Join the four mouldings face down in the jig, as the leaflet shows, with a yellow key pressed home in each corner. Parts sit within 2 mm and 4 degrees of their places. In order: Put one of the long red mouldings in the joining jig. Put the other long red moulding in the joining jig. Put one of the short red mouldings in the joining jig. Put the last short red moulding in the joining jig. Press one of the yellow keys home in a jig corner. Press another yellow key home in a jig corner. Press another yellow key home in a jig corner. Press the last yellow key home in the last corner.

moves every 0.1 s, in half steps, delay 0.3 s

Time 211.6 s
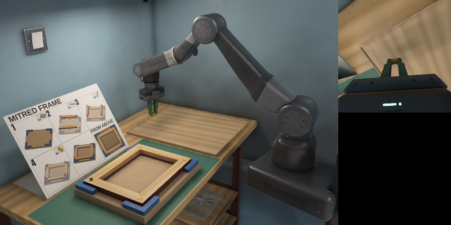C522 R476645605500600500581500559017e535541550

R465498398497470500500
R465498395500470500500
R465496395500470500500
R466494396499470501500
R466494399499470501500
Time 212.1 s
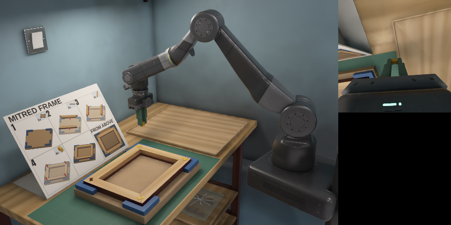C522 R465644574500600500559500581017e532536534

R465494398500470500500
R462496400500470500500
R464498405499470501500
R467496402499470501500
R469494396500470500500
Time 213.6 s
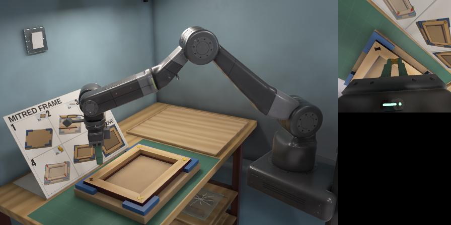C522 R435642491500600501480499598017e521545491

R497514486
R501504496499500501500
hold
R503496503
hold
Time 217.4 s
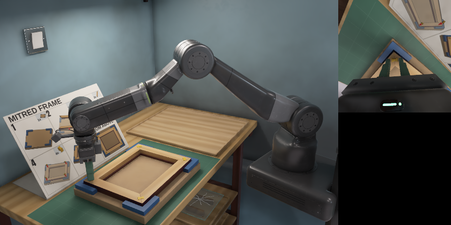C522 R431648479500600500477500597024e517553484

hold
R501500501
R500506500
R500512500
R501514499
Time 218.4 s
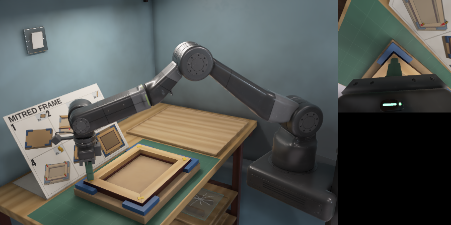C522 R431650479500600500477500597000e516554484

R503490500
R506468503499500499540
R513438507500500500540
R523418511500500500540
R534412513500500500540
R541414517500500500540
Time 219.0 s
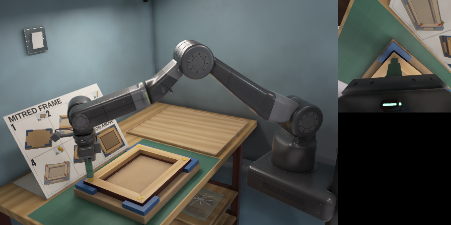C522 R431646479500600500477500597000e517553484

R543416516500500500540
R543420513500500500540
R536440509500500500540
R524460506500500500540
R513480504500500500540
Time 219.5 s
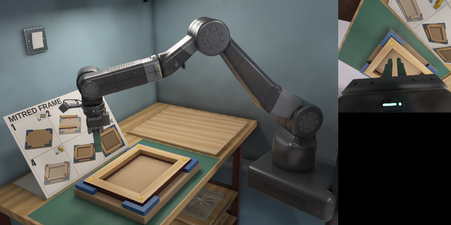C522 R440623483500600500477500597023e528538487

R506492503500500500537
hold
hold
hold
hold
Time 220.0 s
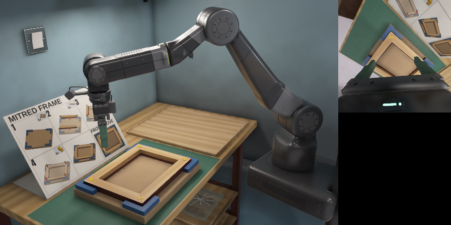C522 R445616485499600500477500597110e534531489

hold
hold
hold
hold
hold
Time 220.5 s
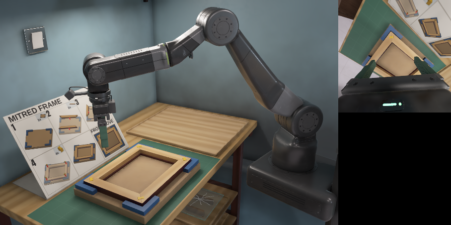C522 R445616485500600500477500597110e534531489

hold
hold
hold
hold
hold
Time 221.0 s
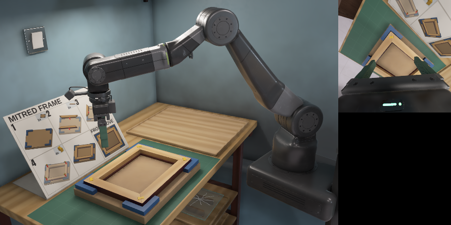C522 R445616485500600500477500597110e534531489

done
